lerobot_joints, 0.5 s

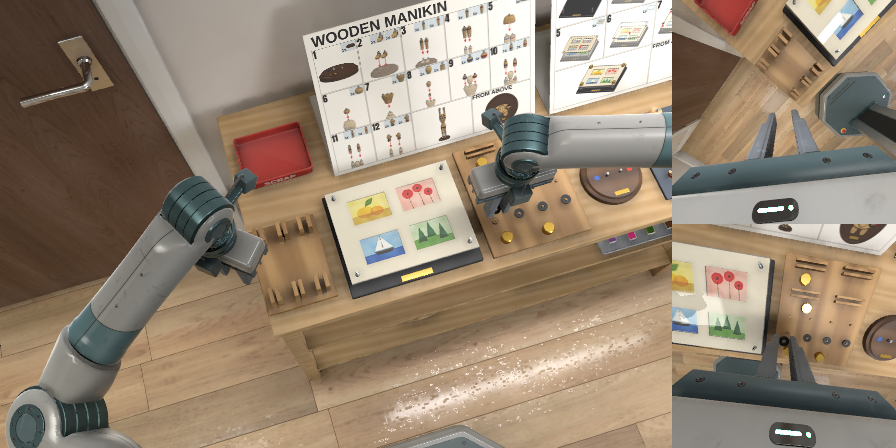R joints 95 40 -110 105 89 -73 64, 593 -214 80, 1 0 -100, 1 -100 0, 18. L joints 71 43 -58 109 83 -112 21, 575 253 193, 0 0 -100, -64 -77 0, 29. Torso joints 667. Base. Camera 218 136 1233, 35 -5 -94, -28 -96 -5
{"right_j1.pos": 94.9, "right_j2.pos": 39.7, "right_j3.pos": -109.8, "right_j4.pos": 104.8, "right_j5.pos": 88.5, "right_j6.pos": -72.7, "right_j7.pos": 64.4, "right_grip.pos": 14, "left_j1.pos": 71.1, "left_j2.pos": 42.9, "left_j3.pos": -57.8, "left_j4.pos": 109.1, "left_j5.pos": 82.6, "left_j6.pos": -112.1, "left_j7.pos": 20.9, "left_grip.pos": 22, "t1.pos": 666.6, "forward.pos": 0.0, "left.pos": 0.0, "turn_left.pos": 0.0}

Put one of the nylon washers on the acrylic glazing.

{"right_j1.pos": 94.6, "right_j2.pos": 23.9, "right_j3.pos": -107.2, "right_j4.pos": 90.3, "right_j5.pos": 93.8, "right_j6.pos": -74.8, "right_j7.pos": 64.9, "right_grip.pos": 9, "left_j1.pos": 71.2, "left_j2.pos": 42.9, "left_j3.pos": -57.8, "left_j4.pos": 109.1, "left_j5.pos": 82.7, "left_j6.pos": -112.2, "left_j7.pos": 21.0, "left_grip.pos": 22, "t1.pos": 665.3, "forward.pos": -0.1, "left.pos": 0.1, "turn_left.pos": 0.0}
